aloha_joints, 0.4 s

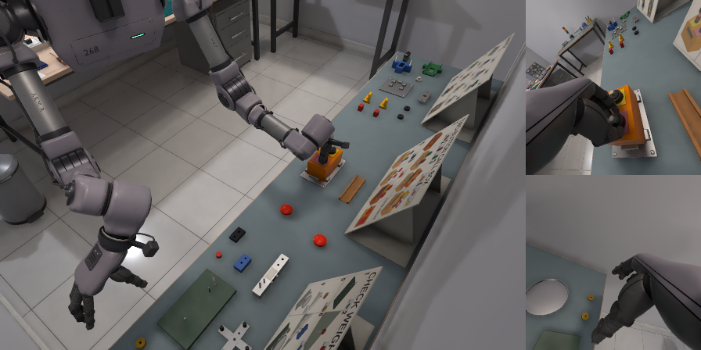R joints 28 1 97 140 111 -110, 562 -289 1039, 11 -1 -99, 5 -100 2, 96, tips 15 -12 123, 26 105 124, 5 106 125, -16 106 122, -40 102 103. L joints 17 10 73 -22 -108 117, 428 449 886, 1 -1 -100, 57 -82 2, 24, tips 15 -29 124, 22 -68 125, 5 -68 125, -11 -40 64, -27 -38 57. Torso joints 576. Base. Camera 988 -228 1720, -55 41 -73, 62 79 -2
[0.291, 0.175, 1.267, -0.386, -1.876, 2.044, 0.25, 0.015, -0.029, 0.124, 0.022, -0.068, 0.125, 0.005, -0.068, 0.125, -0.011, -0.040, 0.064, -0.027, -0.038, 0.057, 0.487, 0.021, 1.701, 2.450, 1.939, -1.928, 1.00, 0.015, -0.012, 0.123, 0.026, 0.105, 0.124, 0.005, 0.106, 0.125, -0.016, 0.106, 0.122, -0.040, 0.102, 0.103, 0.576, 0.000, 0.000, 0.000]

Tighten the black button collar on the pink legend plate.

[0.022, 0.216, 1.587, -0.405, -1.456, 1.370, 0.09, 0.017, -0.051, 0.117, 0.021, -0.054, 0.121, 0.005, -0.055, 0.120, -0.011, -0.040, 0.060, -0.027, -0.038, 0.054, 0.487, 0.021, 1.701, 2.450, 1.939, -1.928, 1.00, 0.015, -0.012, 0.123, 0.026, 0.105, 0.124, 0.005, 0.106, 0.125, -0.016, 0.106, 0.122, -0.040, 0.102, 0.103, 0.576, 0.000, 0.000, 0.000]
